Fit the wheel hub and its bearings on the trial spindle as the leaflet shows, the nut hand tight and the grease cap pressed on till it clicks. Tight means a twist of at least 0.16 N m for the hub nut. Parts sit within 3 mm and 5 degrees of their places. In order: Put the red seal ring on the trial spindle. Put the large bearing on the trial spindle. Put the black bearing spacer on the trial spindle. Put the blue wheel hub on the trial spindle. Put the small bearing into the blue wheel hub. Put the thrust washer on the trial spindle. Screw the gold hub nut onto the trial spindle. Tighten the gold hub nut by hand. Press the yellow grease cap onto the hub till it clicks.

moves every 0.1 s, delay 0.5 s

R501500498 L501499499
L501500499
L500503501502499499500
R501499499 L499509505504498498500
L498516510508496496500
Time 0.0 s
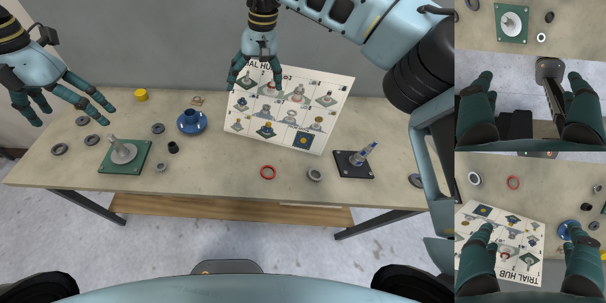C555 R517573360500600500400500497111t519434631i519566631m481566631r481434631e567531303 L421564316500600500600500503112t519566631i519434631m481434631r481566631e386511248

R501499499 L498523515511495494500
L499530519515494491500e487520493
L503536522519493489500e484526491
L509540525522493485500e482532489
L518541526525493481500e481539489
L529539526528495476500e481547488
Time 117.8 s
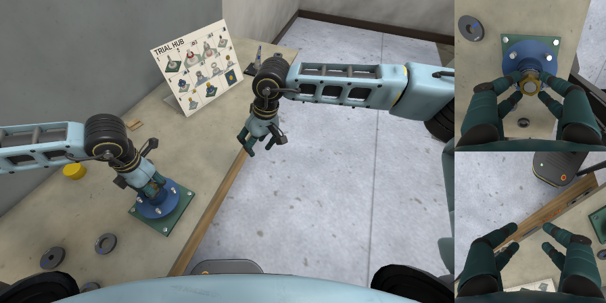C555 R521609332500600500411500454038t519473631i519527631m481528631r481473632e589542299 L444619302501600500595499468025t518520631i519479631m481479631r481521631e380545264

L501500499500427500500
L500499499500426500500e501500501
L500499499500426500500
L500499499500427500500
L501500499500427500500
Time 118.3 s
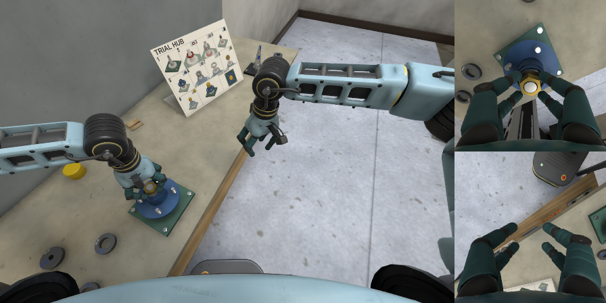C555 R521608332500600500411500454038t519473631i519527631m481528631r481473632e589542299 L444619302501600500578500562025t518520631i519479631m481479631r481521631e380545264

L501500499499427500500
L501500499499427500500e501501502
L500499499500430500500
L500499499500436500500
L500499499500448500500
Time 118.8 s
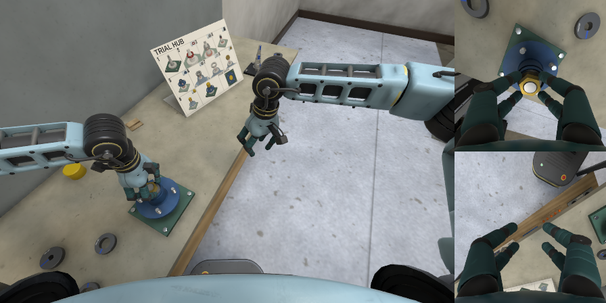C555 R521609332500600500411500454038t519473631i519527631m481528631r481473632e589542299 L444619302501600501490500600025t518520631i519479631m481479631r481521631e380546264

L501500499500461500500
L501500499500476500500
hold
hold
hold
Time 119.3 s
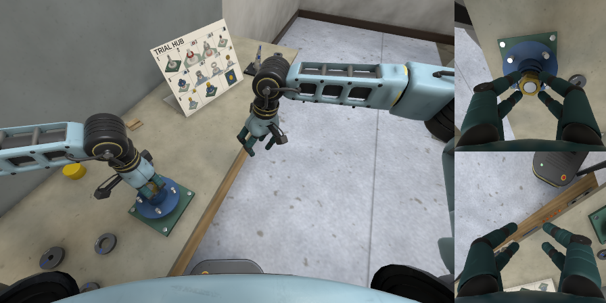C555 R521608332500600500411500454038t519473631i519527631m481528631r481473632e589542299 L444619302500600500413500549025t518520631i519479631m481479631r481521631e380546264

hold
hold
L500499499500501500500t500495500i500505500m500505500r500495500
L500499499500502500500
L500499499500504500500t500495500i500505500m500505500
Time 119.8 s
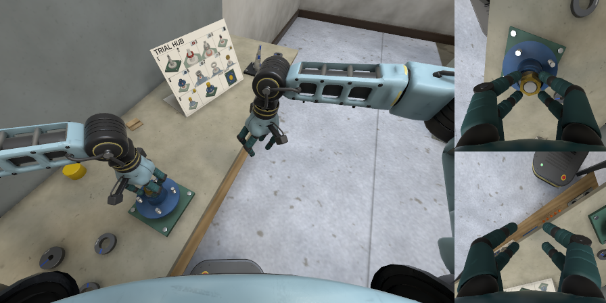C555 R521608332500600500411500454038t519473631i519527631m481528631r481473632e589542299 L444619302500600500401500515025t518520631i519479631m481479631r481521631e380547264

L501500499500506500500t500495500i500505500m500505500r500495500e501496502
L501500499500509500500t500495500i500505500m500505500r500495500
L501500499500513500500t500495500i500506500m500505500
L501499499500522500500t500500499i500506500m500501500r500495500
L501499499500532500500i500507500m500499500r500495500
L500500499500546500500i500507499r500494500
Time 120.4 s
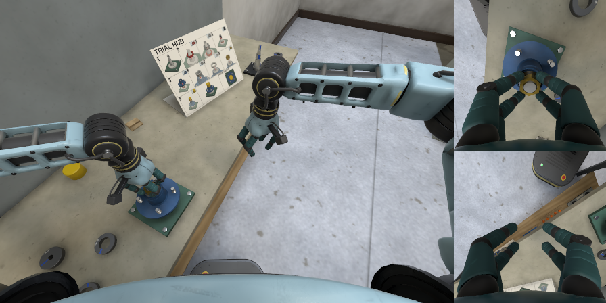C555 R521608332500600500411500454038t519473631i519527631m481528631r481473632e589542299 L444619302500600500402500518016t518515631i519483631m481484631r481517631e380547264

L500500499501558500500i500508499r500493499
L500500499501566500500i500508498r500492499e500497500
L501500499501569500500i500506498m500503499r500495498
L501500499500571501500t500496499i500512495m500509497r500490496
L501500499500571501500t500492497i500518491m500515494r500484492
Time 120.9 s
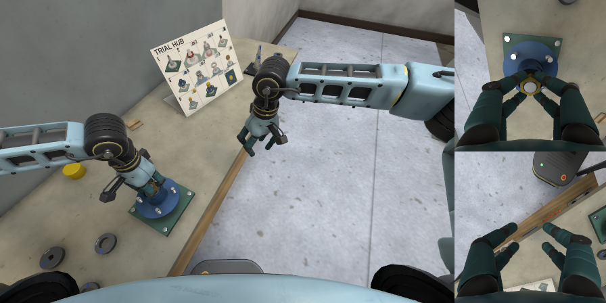C555 R521608332500600500411500454038t519473631i519527631m481528631r481473632e589542299 L444619302501600500410501543010t519514631i519488633m481486631r481513632e380546264

L500500499500571500500t500490496i500521490m500516493r500480490
L500500499500571500500e502497502
L500499499501571500500i500520490
L500499499501572500500
L501499499501572500500
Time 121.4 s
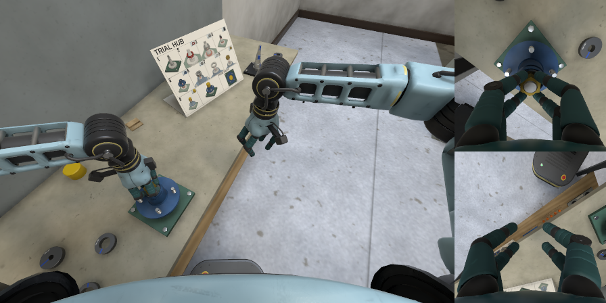C555 R521609332500600500411500454038t519473631i519527631m481528631r481473632e589542299 L444619302500600500477500597008t519513631i519489633m481488631r481512632e380546264

L501499499500572500500
L501499499500571500500e501497502
L501499499500571500500
L501499499501571500500
L501499499501572500500
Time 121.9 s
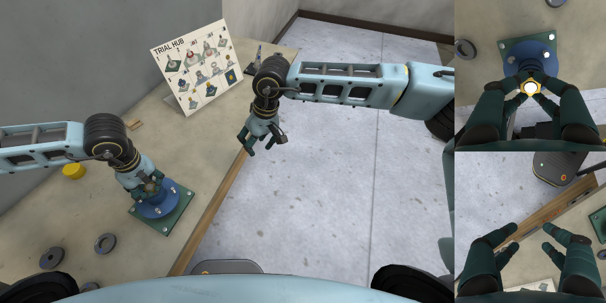C555 R521608332500600500411500454038t519473631i519527631m481528631r481473632e589542299 L444619302500600500567500574005t519511630i519490632m481490630r481511632e380545264

L501499499500572500500e500497501
L501499499500572500500
L501499499500571500500
L501499499500571500500
L501499498500571500500e502497502
